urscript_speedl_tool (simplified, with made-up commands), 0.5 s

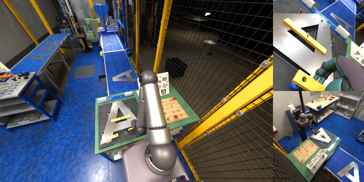R -21 841 331, 0 100 -5, -35 5 94, 20, tips 14 29 124, 23 64 125, 6 64 125, -10 43 56, -22 42 51. Base. Camera 946, 0 72 69, 100 0 0

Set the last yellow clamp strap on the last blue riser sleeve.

speedl(in_tool([-0.001, 0.001, 0.022, 0.00, 0.00, 0.03]), a=5)
rq_move(241)
set_thumb([0.000, 0.000, 0.000])
set_index([0.000, 0.000, 0.000])
set_middle([0.000, 0.000, 0.000])
set_ring([0.000, 0.000, 0.000])
set_little([0.000, 0.000, 0.000])
set_base([0.000, 0.000, 0.000])
